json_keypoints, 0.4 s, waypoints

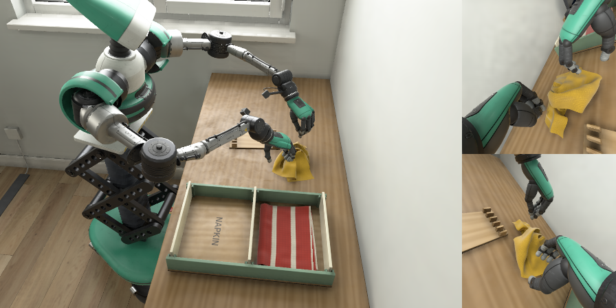R 609 -9 70, 4 3 -100, 81 59 5, 44, tips 15 17 124, 21 77 125, 4 76 125, -13 78 122, -28 79 109. L 673 141 75, 14 -11 -98, -77 61 -18, 0, tips 17 -53 119, 22 -54 125, 5 -44 121, -13 -50 122, -28 -52 109. Base. Camera 691 -1041 975, -18 73 -66, 97 24 0
{"right": {"points": [604.3, -12.5, 189.6, 583.1, -27.8, 68.2, 634.9, 10.2, 71.4], "thumb": [15.2, 17.2, 124.2], "index": [21.0, 76.6, 125.0], "middle": [3.9, 76.4, 125.1], "ring": [-12.8, 77.6, 121.9], "little": [-27.9, 79.5, 109.0]}, "left": {"points": [656.4, 154.6, 193.1, 665.6, 147.1, 73.2, 681.0, 134.9, 76.9], "thumb": [16.5, -53.1, 119.2], "index": [22.2, -53.6, 125.2], "middle": [4.9, -44.1, 120.6], "ring": [-12.6, -50.2, 121.9], "little": [-27.6, -52.3, 109.4]}, "base": [0.0, 0.0, 0.000]}

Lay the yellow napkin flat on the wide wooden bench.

{"right": {"points": [603.9, -14.1, 189.8, 583.3, -28.3, 68.1, 635.5, 9.5, 71.9], "thumb": [15.3, 17.0, 124.2], "index": [21.1, 75.8, 125.2], "middle": [3.8, 77.1, 125.2], "ring": [-12.9, 78.4, 121.9], "little": [-27.9, 79.3, 109.0]}, "left": {"points": [658.2, 152.2, 189.0, 662.8, 148.9, 68.4, 682.6, 131.5, 72.6], "thumb": [14.8, -36.6, 124.3], "index": [21.6, -56.3, 124.9], "middle": [3.9, -57.2, 124.6], "ring": [-12.6, -57.9, 121.8], "little": [-27.5, -59.1, 109.3]}, "base": [0.0, 0.4, 0.000]}
